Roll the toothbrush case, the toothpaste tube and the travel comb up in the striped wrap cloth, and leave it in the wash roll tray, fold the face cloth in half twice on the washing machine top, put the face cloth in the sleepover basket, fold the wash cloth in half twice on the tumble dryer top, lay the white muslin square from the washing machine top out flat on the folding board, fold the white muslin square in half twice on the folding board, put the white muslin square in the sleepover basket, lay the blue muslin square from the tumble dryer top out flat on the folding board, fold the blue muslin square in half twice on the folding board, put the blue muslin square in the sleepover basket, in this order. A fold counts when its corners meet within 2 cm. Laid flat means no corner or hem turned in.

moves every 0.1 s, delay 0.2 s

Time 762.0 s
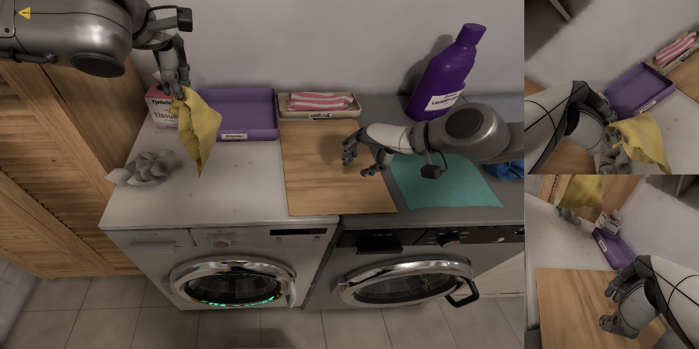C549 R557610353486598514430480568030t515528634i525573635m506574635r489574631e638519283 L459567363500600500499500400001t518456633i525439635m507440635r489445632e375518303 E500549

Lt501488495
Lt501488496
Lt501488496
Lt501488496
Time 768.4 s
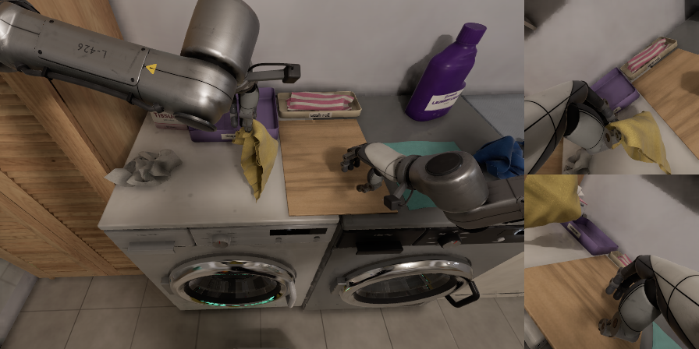C549 R557618350489595528464470588041t514522634i525580635m506579635r489580632e640530285 L491581354501600500500500400000t518456633i525439636m506441635r489445632e402523323 E500549

L472522499t501487495e477515489
L474523500t501487495e478514489
L475524499t501487495e480516489
L475524499t501487495e480517488
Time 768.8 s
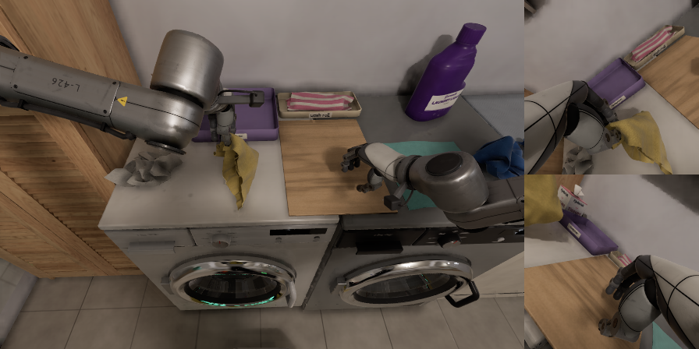C549 R557618350489595528464470588041t514522634i525580635m506579635r489580632e640530285 L480590354500600499499499400000t518456633i525439636m506441635r489445632e391529319 E500549

L474524499t501487495e481516487
L475524499t501487495
L476525498t501487495
L477526498t501487495
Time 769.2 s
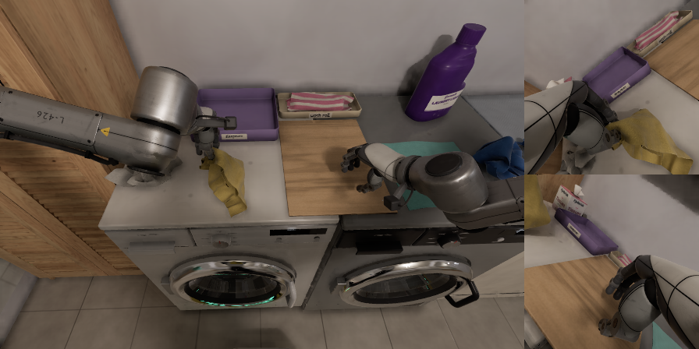C549 R557618350489595528464470588041t514522634i525580635m506579635r489580632e640530285 L469601354500600499500499400000t518456633i525439636m506441635r489445632e382536314 E500549

L478527499t501487495
L478527499t501487495
L478528499t501487495
L478528500t501487495e488513488
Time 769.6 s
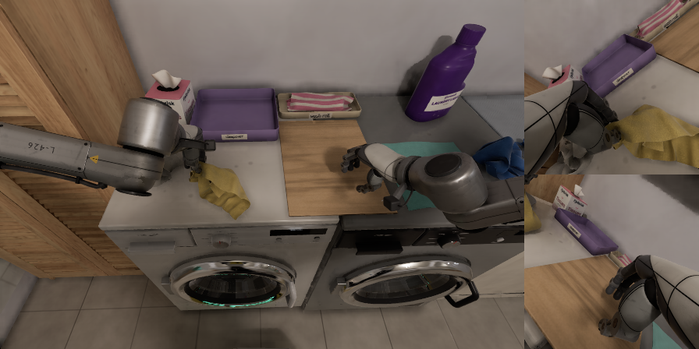C549 R557618350489595528464470588041t514522634i525580635m506579635r489580632e640530286 L460613354500600499499499400000t518456633i525439636m506441635r489445632e375543308 E500549

L480528500t501487495
L481527499t501487495
L488519499t501487495
Lt501487495
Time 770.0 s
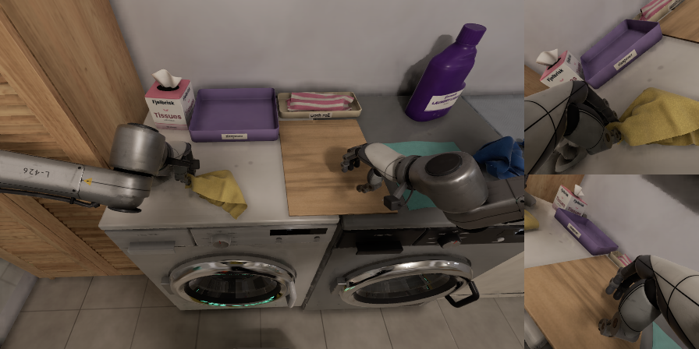C549 R557618350489595528464470588041t514522634i525580635m506579635r489580632e640530286 L451625354500600499499499400000t518456633i525439636m506441635r489445632e369549302 E500549

L499500499t501487495
Lt501487495
Lt501487495
R498499499500499500500t500498500i500502500m500502500r500502500 L500499500t501487495
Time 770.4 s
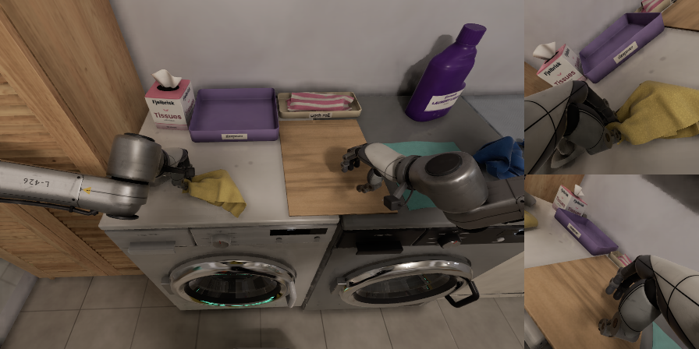C549 R557618350489595528464470588041t514522634i525580635m506579635r489580632e640530286 L449628354500600499499499400000t518456633i525439636m506441635r489445632e367552300 E500549

R485497498499495499500t500497500m500503500 L499499505t501487495
R470496498497489498500m500502500 L498499511t501487495
R462496497496487497500t499497500i500503500m500503500r500503500 L497499515t501487495
R460496497496486497500m500502500r500502500e477488529 L497500515t501487495
R461495496496486497500t499496500i500504500m500504500r500505500e473486529 L498499511501502500500t501487495
